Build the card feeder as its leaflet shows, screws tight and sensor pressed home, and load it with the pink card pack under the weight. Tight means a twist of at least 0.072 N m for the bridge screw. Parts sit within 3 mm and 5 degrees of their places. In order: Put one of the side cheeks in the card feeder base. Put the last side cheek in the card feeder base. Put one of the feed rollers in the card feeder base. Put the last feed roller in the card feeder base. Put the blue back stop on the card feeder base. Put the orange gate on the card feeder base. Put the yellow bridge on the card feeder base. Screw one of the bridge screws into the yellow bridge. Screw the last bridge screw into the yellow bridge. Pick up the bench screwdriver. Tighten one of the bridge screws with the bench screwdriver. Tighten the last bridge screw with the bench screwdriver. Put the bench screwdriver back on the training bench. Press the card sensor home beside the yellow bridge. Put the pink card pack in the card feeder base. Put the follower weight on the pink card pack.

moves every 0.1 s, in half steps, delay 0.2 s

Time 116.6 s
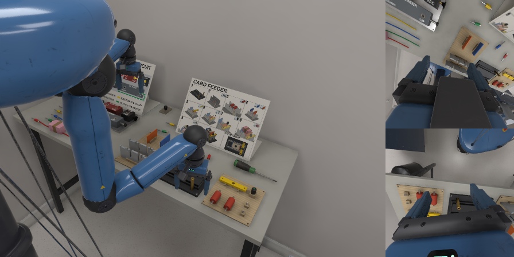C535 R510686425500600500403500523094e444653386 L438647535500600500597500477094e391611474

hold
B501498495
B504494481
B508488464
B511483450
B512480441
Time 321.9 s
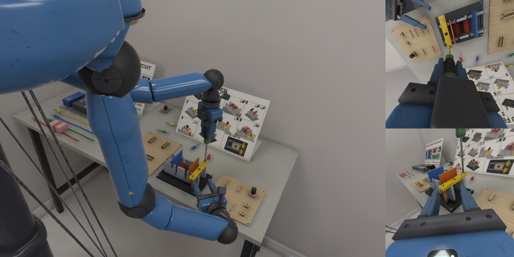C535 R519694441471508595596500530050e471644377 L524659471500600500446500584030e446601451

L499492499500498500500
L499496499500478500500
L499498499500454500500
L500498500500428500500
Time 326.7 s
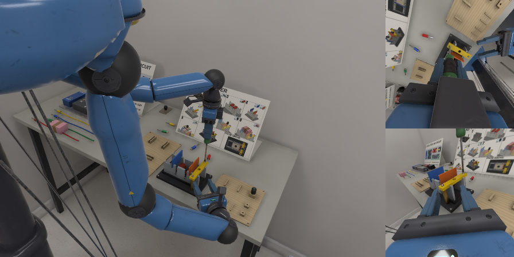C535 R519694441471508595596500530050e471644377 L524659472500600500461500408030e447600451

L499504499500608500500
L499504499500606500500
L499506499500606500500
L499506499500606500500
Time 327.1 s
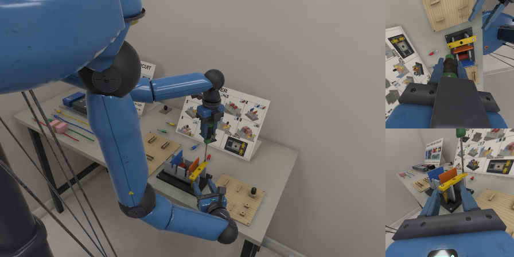C535 R519694441471508595596500530050e471644377 L524659471500600500407500464030e447600451

L497506500500606500500
L497506500500608500500
L497506500500602500500
L497506500500584500500
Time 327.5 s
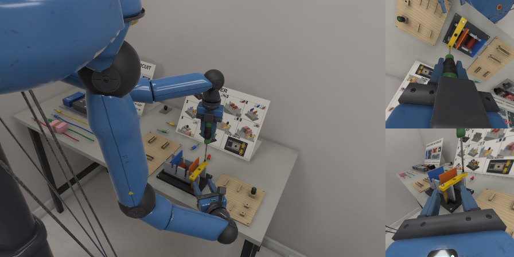C535 R519694441471508595596500530050e471644377 L524659471500600500409500542030e447600451

L497504500500560500500
L499504501500534500500
hold
hold
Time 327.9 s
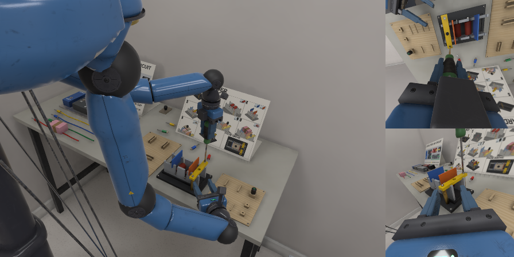C535 R519694441471508595596500530050e471644377 L523659471501600500444500583030e446601451

hold
L499500499
L499496499
L500494500
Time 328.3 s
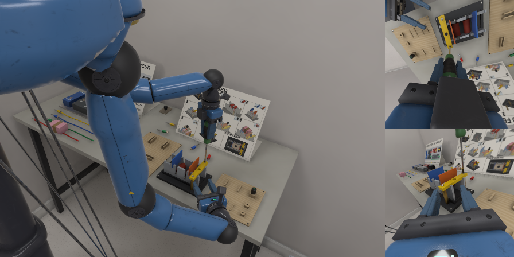C535 R519694441471508595596500530050e471644377 L523659471501600500446500584030e446601451

L500492500500496500500
L500494500500478500500
L499498499500454500500
L500498500500428500500
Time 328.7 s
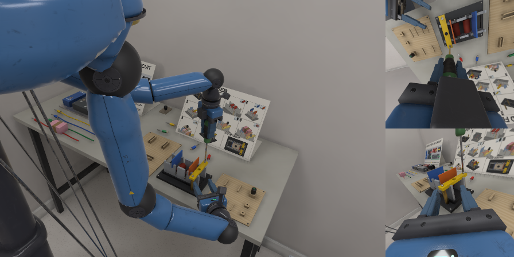C535 R519694441471508595596500530050e471644377 L524658471500600500440500580030e446601451

L501498499500408500500
L501498499500398500500
L501500499500396500500
L500500500500394500500
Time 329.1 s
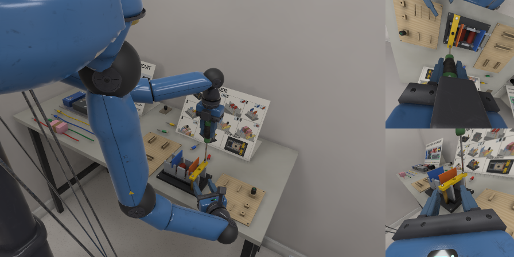C535 R519694441471508595596500530050e471644376 L524658471500600500404500528030e446601451

L500498500500396500500
L500498500500396500500
L501498501500396500500
L501500501500396500500
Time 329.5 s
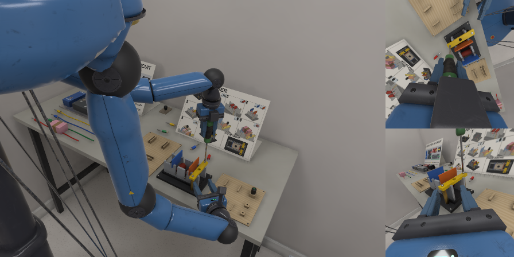C535 R519694441471508595596500530050e471644377 L524658471500600500413500451030e447601451

L500500503500394500500
L499498501500396500500
L499498501500396500500
L500498500500396500500
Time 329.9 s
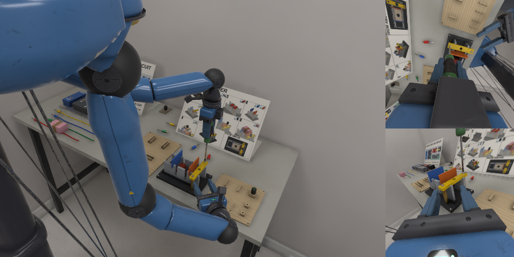C535 R519694441471508595596500530050e471644377 L524658472500600500474500403030e447600451

L499498501500394500500
L499498501500396500500
L499500501500396500500
L500498500500396500500
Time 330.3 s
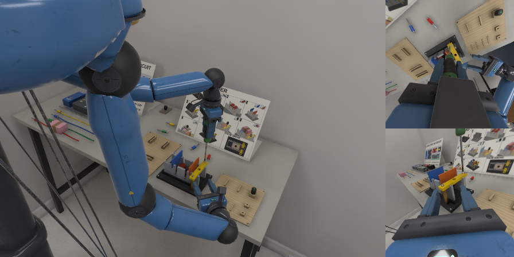C535 R519694441471508595596500530050e471644377 L524658472499600500551500414030e447600451

L499498499500396500500
L497498500500396500500
L497500500501394499500
L499500499501394499500
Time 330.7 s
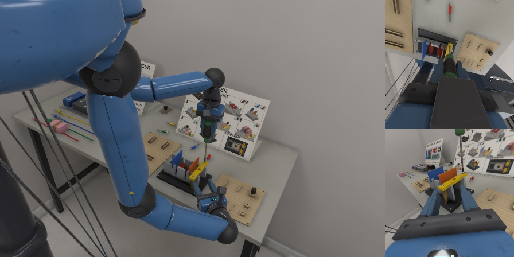C535 R519694441471508595596500530050e471644377 L524658472499600499597501476030e447600451

L499500499500400500500
L499498499499418499500
L499500499500440500500
L497504500500468500500
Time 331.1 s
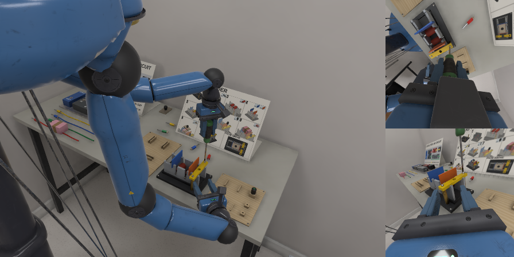C535 R519694441471508595596500530050e471644377 L523658472500600500588500547030e446601451

L500504500
L500506500
L500506500500504500500
L500506500500522500500
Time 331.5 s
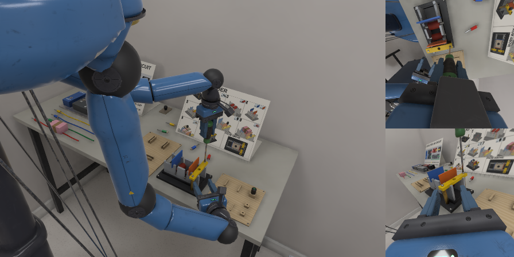C535 R519694441471508595596500530050e471644377 L523659472501600499581500559030e446601451

L500506500500546500500
L500506500500572500500
L500506500500594500500
L501506501500604500500
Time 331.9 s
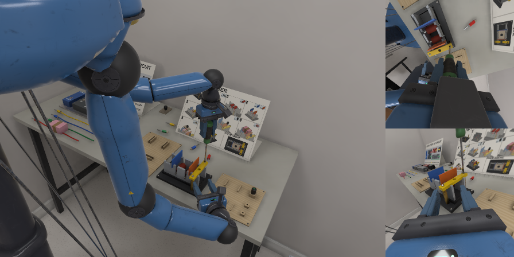C535 R519694441471508595596500530050e471644377 L523659472500600499595500530030e447600451

L501506501500606500500
L500506500500606500500
L500506500500606500500
L500504500500606500500
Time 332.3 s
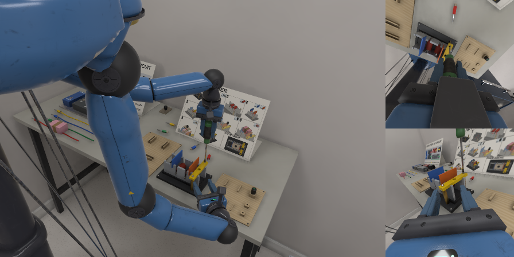C535 R519694441471508595596500530050e472644377 L524659472500600499589500454030e447600451

L500504500500606500500
L500504500500606500500
L500506497501608499500
L500504497501606499500
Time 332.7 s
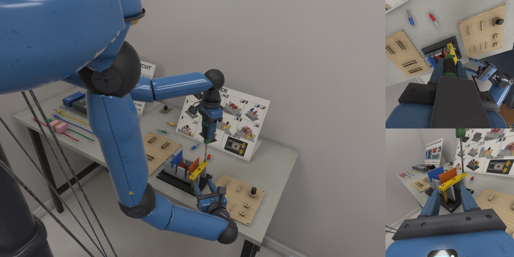C535 R519694441471508595596500530050e471644377 L524659472499600499529499404030e447599451

L500504497500606500500
L500504500500606500500
L500504500500606500500
L499504499500606500500
